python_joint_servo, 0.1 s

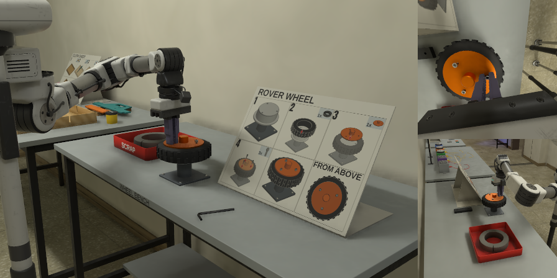R joints -27 100 73 125 72 97 -13, 541 -225 122, 1 -1 -100, -100 -6 -1, 9. Torso joints 550. Base. Camera -200 -1178 438, 66 71 -25, 73 -68 0
arm.servo_j([-0.479, 1.752, 1.272, 2.174, 1.260, 1.700, -0.228])
arm.gripper.move(0.009)
torso.move(0.550)
base.move(0.000, 0.000, 0.000)

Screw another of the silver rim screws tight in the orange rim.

arm.servo_j([-0.475, 1.733, 1.263, 2.174, 1.270, 1.720, 0.309])
arm.gripper.move(0.000)
